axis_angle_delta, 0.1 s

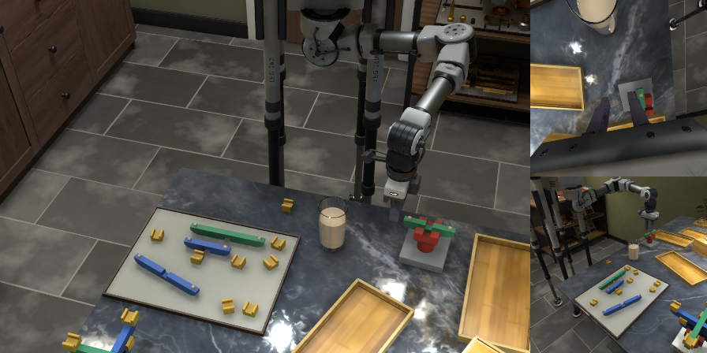R 715 165 174, 0 0 -100, -95 33 0, 32. Base. Camera 1881 -45 1358, -73 -6 -68, -5 100 -4

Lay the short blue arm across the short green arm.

position: 0.6 -5.5 0.5; rotation: -0.44 0.22 0.87 0.5
base: 0.0 0.0 0.0
